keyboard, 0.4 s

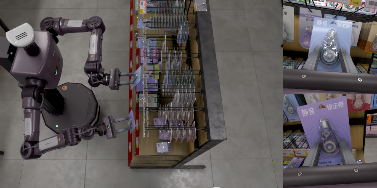R -50 1274 335, 94 18 28, 26 11 -96, 40. L -32 1245 581, 98 -21 -3, -4 -5 -100, 40. Base. Camera 2490, 2 93 37, 100 -2 0

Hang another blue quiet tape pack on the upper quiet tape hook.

R> w1 x6 L> d16 r28 s16 q1 l1 x7
